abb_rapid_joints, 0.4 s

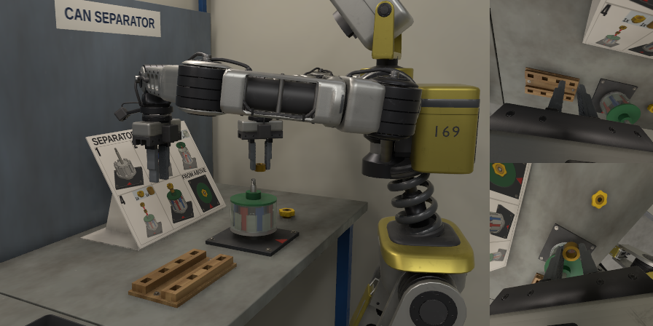R joints 94 63 -90 129 -87 91 -50, 337 -225 994, 0 0 -100, -90 -44 0, 29. L joints 97 15 -93 72 96 -91 -140, 514 49 1017, 0 0 -100, -29 -96 0, 24. Torso joints 431. Base. Camera 114 1056 1248, 20 -96 -19, -98 -20 0
T_ROB_R: MoveAbsJ [93.6,63.3,-90.1,129.2,-86.9,91.4,-50.1], vmax, fine, tool0;
T_ROB_R: g_MoveTo 29.1;
T_ROB_L: MoveAbsJ [96.6,15.0,-92.5,72.1,96.3,-91.2,-140.1], vmax, fine, tool0;
T_ROB_L: g_MoveTo 24.1;
Set_torso [430.8];
Set_base [0.0,0.0,0.0];

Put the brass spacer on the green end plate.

T_ROB_R: MoveAbsJ [97.0,45.3,-89.2,125.6,-82.6,91.7,-35.6], vmax, fine, tool0;
T_ROB_R: g_MoveTo 0.0;
Set_base [-0.2,0.0,0.0];
